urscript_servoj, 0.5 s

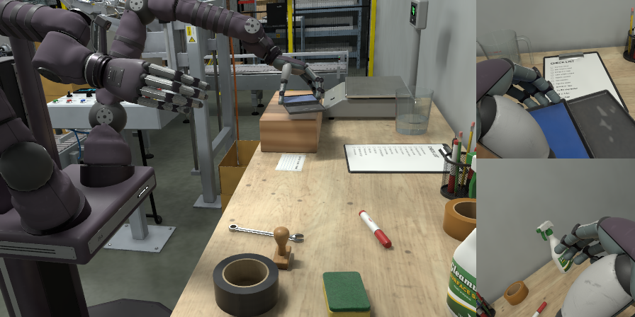R joints 36 -37 34 130 44 6 22, 495 -229 342, 74 53 -42, 62 -77 14, 114, tips 15 -24 137, 21 109 141, 4 109 141, -13 110 136, -28 111 118. L joints 20 11 12 97 6 24 5, 648 330 177, 22 -47 -86, -95 -30 -8, 102, tips 16 19 139, 21 -95 141, 3 -101 141, -12 -100 136, -28 -101 121. Torso joints 480. Camera 777 -994 519, -23 90 -37, 97 22 -7
servoj([0.6244, -0.6469, 0.5887, 2.2633, 0.7750, 0.1115, 0.3886]) # right
rq_move(0) # right
set_thumb([0.015, -0.024, 0.137]) # right
set_index([0.021, 0.109, 0.141]) # right
set_middle([0.004, 0.109, 0.141]) # right
set_ring([-0.013, 0.110, 0.136]) # right
set_little([-0.028, 0.111, 0.118]) # right
servoj([0.3453, 0.1834, 0.2069, 1.6951, 0.0986, 0.4270, 0.0848]) # left
rq_move(28) # left
set_thumb([0.016, 0.019, 0.139]) # left
set_index([0.021, -0.095, 0.141]) # left
set_middle([0.003, -0.101, 0.141]) # left
set_ring([-0.012, -0.100, 0.136]) # left
set_little([-0.028, -0.101, 0.121]) # left
set_torso([0.480])

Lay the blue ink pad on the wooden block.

servoj([0.6258, -0.6474, 0.5899, 2.2635, 0.7751, 0.1113, 0.3890]) # right
servoj([0.5394, 0.1681, 0.1529, 1.5809, 0.2521, 0.5194, -0.0884]) # left
rq_move(62) # left
set_thumb([0.013, -0.024, 0.144]) # left
set_index([0.020, -0.074, 0.139]) # left
set_middle([0.004, -0.083, 0.139]) # left
set_ring([-0.011, -0.093, 0.136]) # left
set_little([-0.028, -0.099, 0.122]) # left
